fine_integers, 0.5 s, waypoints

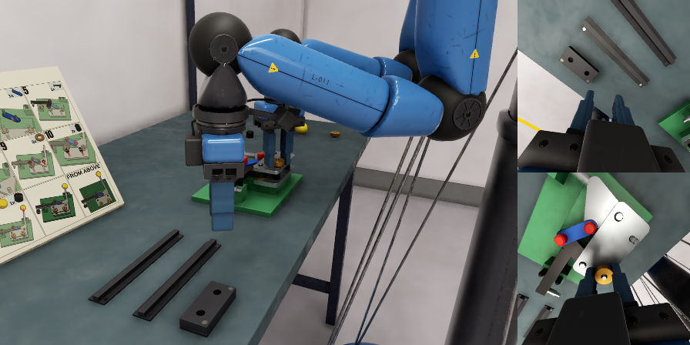R 333 43 87, -1 0 -100, -65 -76 0, 28. L 287 361 115, 0 0 -100, 57 -82 0, 32. Base. Camera 36 794 379, 38 -85 -37, -91 -42 3
33349,4275,8689,29477,-10801,-79,2763,28701,36114,11497,-29990,-9342,-83,3224,0,0,0

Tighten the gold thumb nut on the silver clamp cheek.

33317,4307,8664,28846,-12407,-74,2108,28716,36120,11495,-29996,-9346,-95,3224,-11,-4,0
